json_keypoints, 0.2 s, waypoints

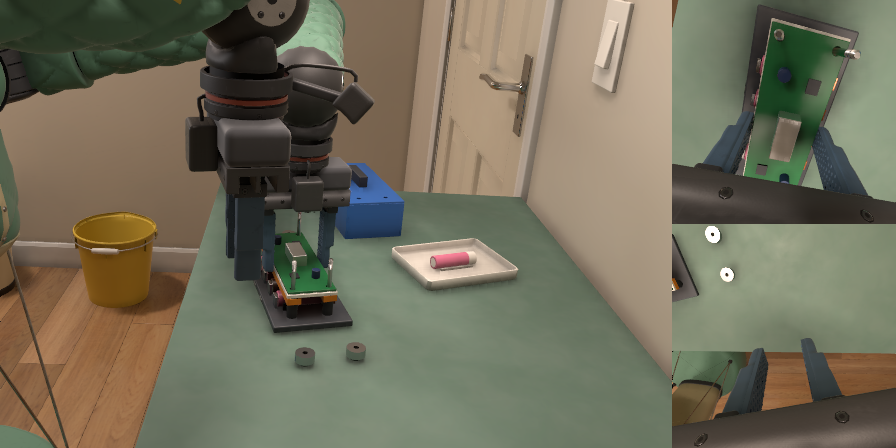R 689 -450 163, 0 0 -100, 39 -92 0, 33. L 698 -200 48, 0 0 -100, 92 39 0, 57. Camera 811 -984 416, -8 92 -38, 99 11 7
{"right": {"points": [689.6, -449.8, 283.5, 678.9, -425.5, 163.4, 699.8, -474.7, 163.5]}, "left": {"points": [698.1, -200.7, 167.7, 733.6, -185.1, 47.7, 662.4, -215.5, 47.7]}}

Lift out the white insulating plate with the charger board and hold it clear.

{"right": {"points": [689.6, -449.8, 283.5, 678.9, -425.5, 163.5, 699.8, -474.7, 163.6]}, "left": {"points": [697.6, -200.9, 173.1, 731.6, -185.9, 53.0, 662.9, -215.2, 53.1]}}
